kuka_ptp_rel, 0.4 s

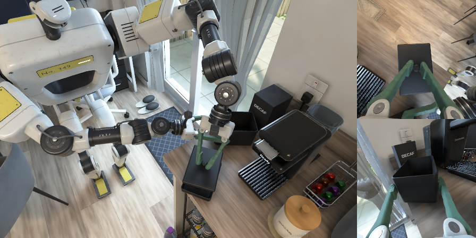R joints 96 -20 -83 57 -3 -13 -118, 619 433 52, 40 90 -17, 91 -41 -3, 116. L joints -26 147 51 78 -43 36 -96, 746 254 107, 21 -42 -88, -89 -45 0, 19. Torso joints 345. Camera 1036 -45 748, -57 38 -73, 55 84 1

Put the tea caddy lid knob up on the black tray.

R: PTP_REL {A1 0.02, A2 0.06, A3 0.02, A4 0.12, A5 -0.01, A6 -0.07, A7 0.01}
R: GRIP(95.0)
L: PTP_REL {A1 -3.25, A2 -0.13, A3 2.23, A4 -1.86, A5 -1.69, A6 -0.05, A7 -5.98}
L: GRIP(7.8)
